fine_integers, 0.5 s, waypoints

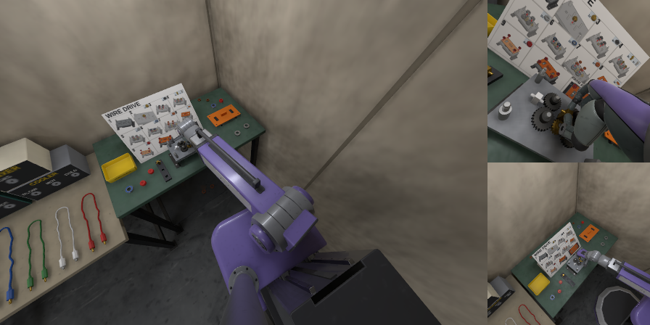R 662 161 98, 0 1 -100, 99 12 0, 0, tips 18 36 104, 19 58 104, 7 32 71, -8 28 65, -16 31 56. Base. Camera 16 141 826, 45 -23 -86, -46 -89 0
66233,16125,9820,-20879,-23437,-105,0,1754,3622,10395,1906,5816,10416,698,3177,7081,-819,2834,6520,-1644,3051,5611,0,0,0

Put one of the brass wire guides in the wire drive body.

66172,16117,9291,-20879,-23438,-103,0,1784,4094,10111,2034,5108,10028,693,3174,7065,-834,2846,6351,-1600,3050,5687,-5,2,1
